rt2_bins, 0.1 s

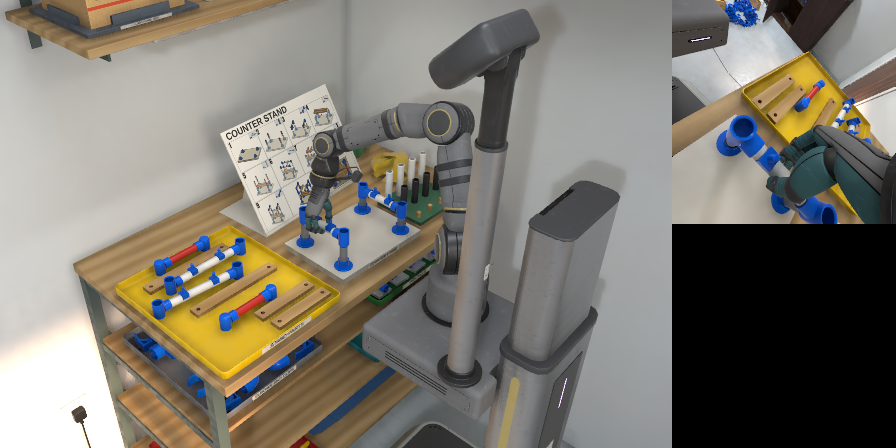R 448 15 110, 0 -36 -93, 2 93 -36, 14, tips 13 27 104, 17 53 105, 4 54 105. Base. Camera -548 1044 1097, 56 -60 -57, -73 -68 0

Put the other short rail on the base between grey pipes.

0 128 128 127 128 128 128 255 128 128 128 128 128 128 128 128 128 128 128 128
